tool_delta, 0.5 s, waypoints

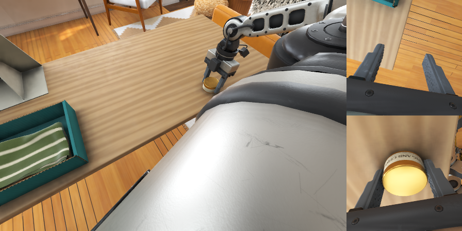R 151 438 429, -17 98 -12, 57 0 -82, 59. L -521 246 -88, -5 100 7, 56 9 -82, 60. Base. Head -49 57. Camera 458, 0 84 54, 100 0 0

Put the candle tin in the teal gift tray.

R496500481500500500498 B500500500
